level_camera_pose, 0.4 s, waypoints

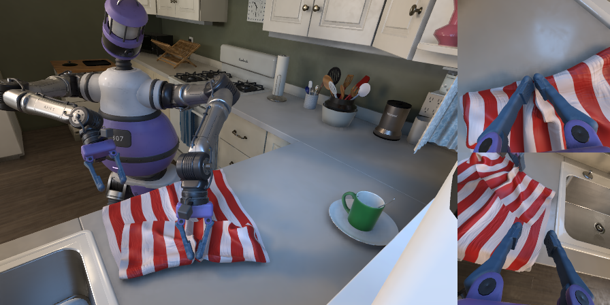R -302 447 587, 50 62 -61, -77 0 -63, 42. L -46 517 415, 7 84 -53, -99 0 -13, 2. Camera 1471, 3 49 87, 100 -7 0
R424612397550562439423500437042 L488629354507584447401500487002

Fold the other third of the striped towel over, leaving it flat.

L496628348511581443402500481002
